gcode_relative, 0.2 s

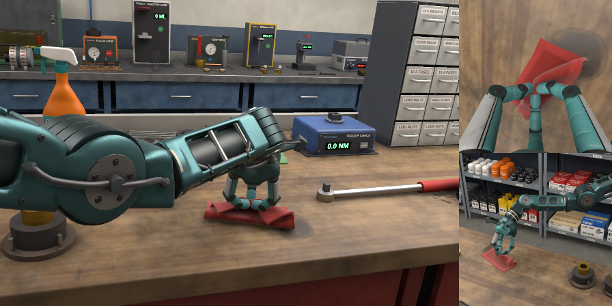R 624 452 937, 14 38 -91, -31 -86 -41, 5, tips 0 -11 149, 9 5 148, -9 5 147. Camera 370 -221 1288, 27 90 -33, 96 -27 6

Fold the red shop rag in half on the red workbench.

G91 G1 X0.0 Y0.0 Z0.0 A0.0 B0.0 C0.0 S24.0
